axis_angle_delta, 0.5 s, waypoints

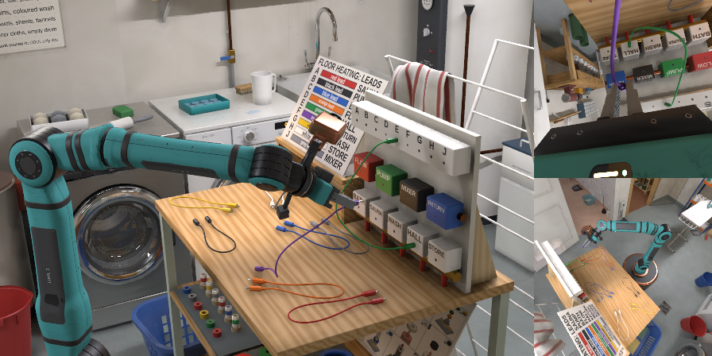R 601 -442 260, 83 -12 -54, 15 99 0, 13. Camera -379 -1627 932, 50 78 -37, 83 -56 -4

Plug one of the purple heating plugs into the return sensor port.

position: 7.3 -5.6 -5.5; rotation: 0.19 0.82 -0.54 0.7; gripper: 0.0
